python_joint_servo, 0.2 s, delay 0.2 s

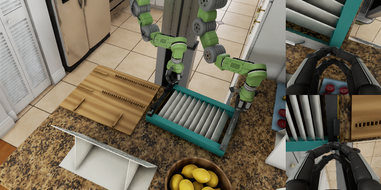R joints -54 -14 56 71 63 -151 -148, 314 120 83, -1 0 -100, -9 -100 0, 0, tips 18 -4 145, 18 5 146, -18 5 146, -18 -4 146. L joints 50 -5 47 73 116 153 80, 348 518 82, 0 0 -100, -97 -26 0, 0, tips 19 3 146, 18 -6 146, -18 -4 146, -18 5 146. Torso joints 846. Base. Camera 1360 385 1053, -64 -28 -72, -43 90 3
right.servo_j([-0.934, -0.245, 0.986, 1.245, 1.095, -2.632, -2.592])
right.gripper.move(0.000)
right.move_thumb(0.018, -0.004, 0.145)
right.move_index(0.018, 0.005, 0.146)
right.move_middle(-0.018, 0.005, 0.146)
right.move_ring(-0.018, -0.004, 0.146)
left.servo_j([0.876, -0.094, 0.823, 1.274, 2.023, 2.667, 1.405])
left.gripper.move(0.000)
left.move_thumb(0.019, 0.003, 0.146)
left.move_index(0.018, -0.006, 0.146)
left.move_middle(-0.018, -0.004, 0.146)
left.move_ring(-0.018, 0.005, 0.146)
torso.move(0.846)
base.move(0.000, 0.000, 0.000)

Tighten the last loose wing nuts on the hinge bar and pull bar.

right.servo_j([-0.936, -0.312, 1.120, 1.123, 0.992, -2.503, -1.967])
right.move_thumb(0.018, 0.026, 0.123)
right.move_index(0.018, -0.039, 0.109)
right.move_middle(-0.018, -0.039, 0.108)
right.move_ring(-0.018, 0.039, 0.109)
left.servo_j([0.883, -0.156, 0.935, 1.185, 2.116, 2.559, 0.767])
left.move_thumb(0.019, -0.028, 0.122)
left.move_index(0.018, 0.037, 0.110)
left.move_middle(-0.018, 0.038, 0.109)
left.move_ring(-0.018, -0.039, 0.108)
